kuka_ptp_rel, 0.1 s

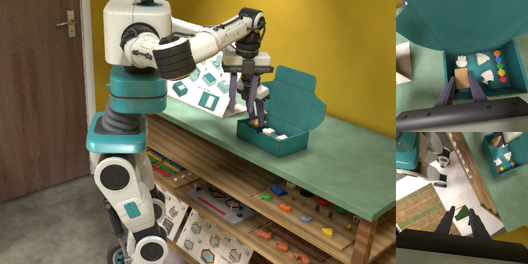R joints 120 76 -103 123 109 -96 -42, 346 -306 260, 0 9 -100, 100 1 0, 43. L joints 75 10 -90 89 58 -98 111, 486 45 77, 25 24 -94, 54 -84 -7, 39. Torso joints 375. Base. Camera 85 -1538 722, 10 91 -40, 99 -9 4

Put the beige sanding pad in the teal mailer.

L: PTP_REL {A1 -1.50, A2 -0.33, A3 -0.87, A4 -1.46, A5 -1.42, A6 1.57, A7 -0.21}
L: GRIP(29.0)
